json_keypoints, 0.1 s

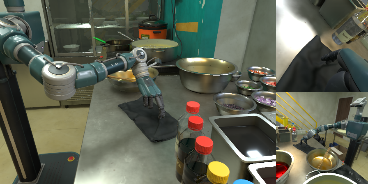R 616 -296 842, 1 -2 -100, 42 -91 2, 96, tips 15 -10 123, 24 104 125, 7 103 125, -10 40 66, -21 39 59. Camera 473 -988 1253, 10 90 -43, 99 -12 0
{"arm": {"points": [615.1, -293.3, 962.0, 591.9, -243.0, 840.8, 640.5, -348.3, 843.3], "thumb": [14.6, -9.9, 123.5], "index": [23.8, 103.8, 125.0], "middle": [6.6, 103.1, 125.0], "ring": [-9.7, 40.2, 65.9], "little": [-21.4, 39.3, 59.3]}}

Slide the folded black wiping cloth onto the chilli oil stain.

{"arm": {"points": [616.6, -296.1, 939.1, 594.0, -246.0, 817.7, 642.1, -351.5, 820.6], "thumb": [14.7, -10.3, 123.4], "index": [23.7, 103.5, 125.1], "middle": [6.6, 103.4, 125.0], "ring": [-9.6, 40.3, 65.1], "little": [-21.3, 39.3, 59.3]}}
